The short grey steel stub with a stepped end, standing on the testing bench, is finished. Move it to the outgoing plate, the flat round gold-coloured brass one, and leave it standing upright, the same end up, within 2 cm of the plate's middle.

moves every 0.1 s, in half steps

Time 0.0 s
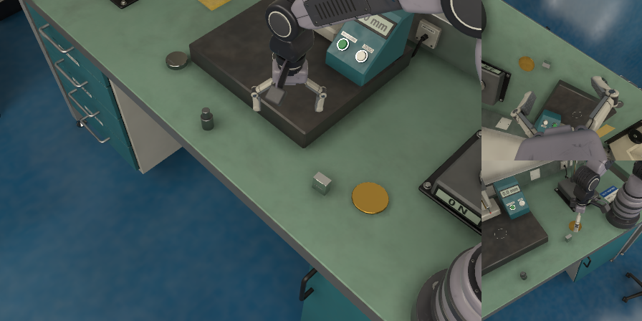C555 R516665395500600499400500504092

hold
R495506506498506501500
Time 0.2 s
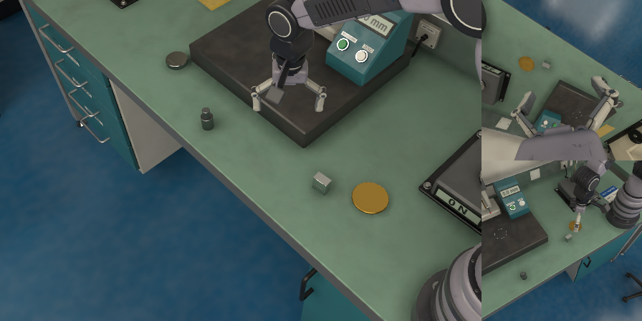C555 R516665395500600499400500504092

R489514518496516505500
R481524531496526508500
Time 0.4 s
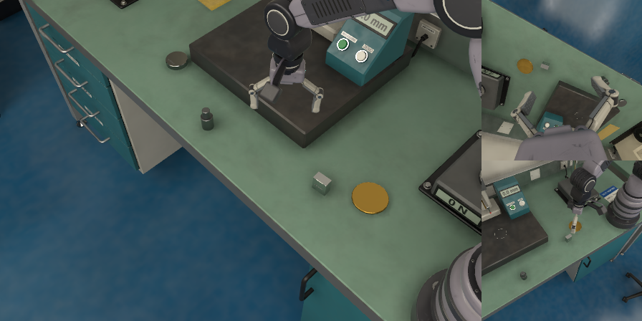C555 R514667397497600498401497512092

R474528539494534509500
R473532540493536510500
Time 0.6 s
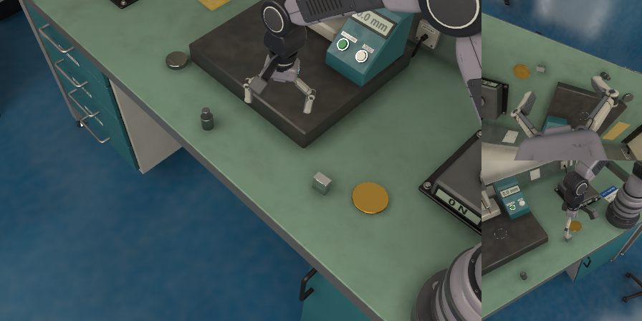C555 R511671402493600496403495526092

R474534542493536510500
R472536543493538510500
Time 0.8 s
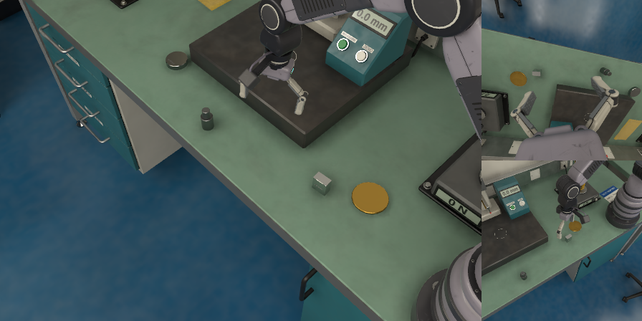C555 R508675406489599494408492539092

R471534544494538512500
R471534544494536512500
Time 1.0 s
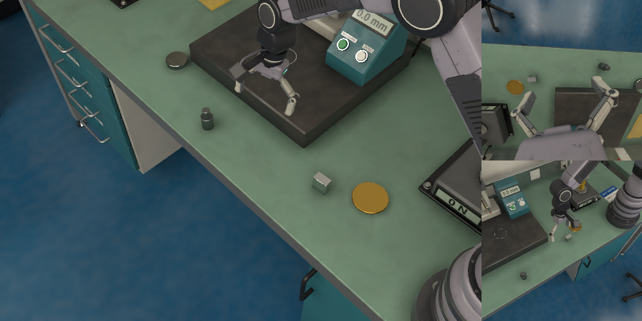C555 R505678411484598494415489551092

R472534543494536512500
R471536544492536513500
